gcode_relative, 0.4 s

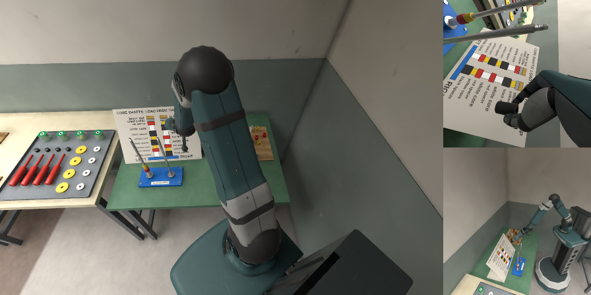R 627 -91 985, 35 -54 -76, 83 55 0, 10, tips 16 28 124, 15 61 126, 7 45 65. Base. Head -36 52. Camera 1 129 1645, 50 -36 -78, -58 -81 0

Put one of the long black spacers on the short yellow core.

G91 G1 X8.8 Y76.1 Z52.6 A0.0 B-0.1 C7.7 S0.0
